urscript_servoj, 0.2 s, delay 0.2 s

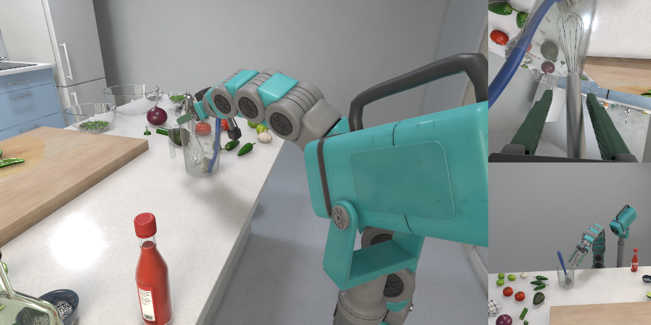R joints -34 -2 0 16 -27 21 11, 538 169 1094, 89 12 -43, -23 95 -20, 50. Torso joints 205. Camera -230 435 1332, 79 -44 -42, -48 -88 2
servoj([-0.5872, -0.0379, 0.0075, 0.2795, -0.4702, 0.3653, 0.1969])
rq_move(96)
set_torso([0.205])

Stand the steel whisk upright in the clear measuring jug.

servoj([-0.5580, -0.1292, -0.0290, 0.3674, -0.4503, 0.2786, 0.2600])
rq_move(0)
